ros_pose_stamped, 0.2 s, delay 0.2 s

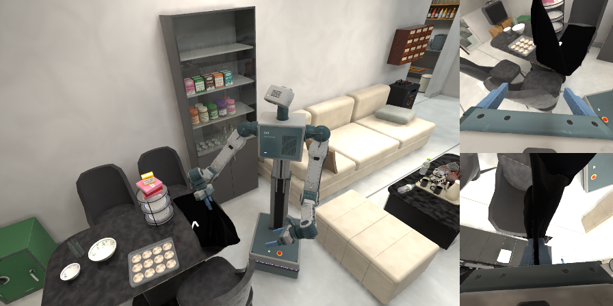R 590 -333 1174, 28 45 -85, -92 36 -12, 8. L 665 27 1100, 0 -83 -56, -94 19 -29, 110. Camera 1448 114 2162, -79 -28 -55, -28 96 -8
right_pose: {position: {x: 0.5903, y: -0.3331, z: 1.1745}, orientation: {x: -0.554, y: 0.785, z: 0.106, w: 0.255}}
right_gripper: {position: 0.0078}
left_pose: {position: {x: 0.6648, y: 0.0266, z: 1.0998}, orientation: {x: 0.507, y: -0.724, z: 0.384, w: 0.266}}
left_gripper: {position: 0.1100}

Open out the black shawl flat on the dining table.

right_pose: {position: {x: 0.5606, y: -0.3627, z: 1.1954}, orientation: {x: -0.526, y: 0.797, z: 0.094, w: 0.282}}
right_gripper: {position: 0.0042}
left_pose: {position: {x: 0.6651, y: 0.0268, z: 1.0998}, orientation: {x: 0.507, y: -0.724, z: 0.385, w: 0.265}}
